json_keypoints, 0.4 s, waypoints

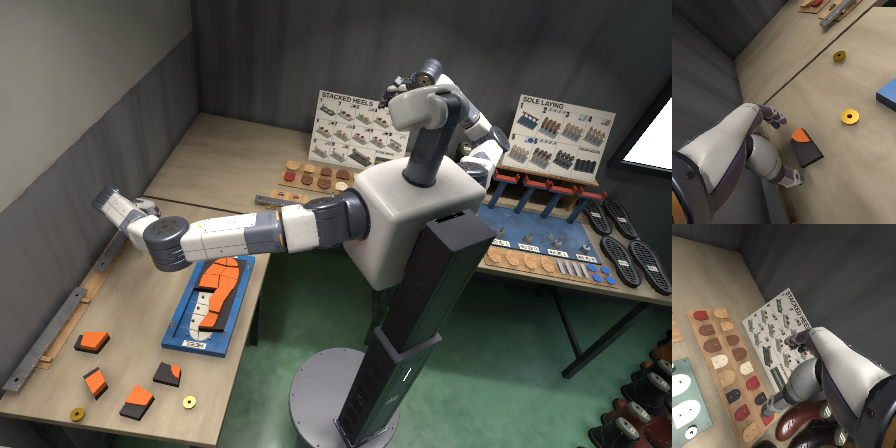R 538 -317 377, 0 0 -100, 100 0 0, 96, tips 15 -12 123, 21 106 124, 4 106 125, -13 107 122, -28 104 102. L 558 537 76, 0 -2 -100, -75 66 -1, 84, tips 15 3 124, 24 -96 126, 7 -96 125, -10 -40 66, -21 -40 59. Camera -471 631 1066, 57 -46 -68, -50 -85 16
{"right": {"points": [538.2, -317.1, 497.1, 480.2, -317.2, 377.1, 596.2, -317.1, 377.1], "thumb": [15.0, -12.0, 123.1], "index": [21.1, 105.6, 124.2], "middle": [4.0, 106.2, 125.3], "ring": [-12.5, 106.7, 121.6], "little": [-28.1, 104.4, 102.2]}, "left": {"points": [558.7, 538.9, 195.9, 519.6, 571.0, 75.4, 597.4, 502.1, 76.5], "thumb": [15.2, 2.9, 124.4], "index": [23.9, -95.9, 125.7], "middle": [6.8, -96.0, 125.3], "ring": [-9.9, -39.9, 65.7], "little": [-21.5, -39.6, 59.2]}}

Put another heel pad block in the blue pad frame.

{"right": {"points": [538.1, -317.2, 497.0, 480.1, -317.2, 377.1, 596.1, -317.1, 377.0]}, "left": {"points": [563.2, 539.5, 173.1, 523.4, 571.7, 52.8, 603.3, 505.2, 53.5], "thumb": [15.3, 2.8, 124.4], "index": [23.9, -96.1, 125.7], "middle": [6.8, -96.2, 125.3], "ring": [-9.9, -39.8, 65.7], "little": [-21.4, -39.6, 59.3]}}
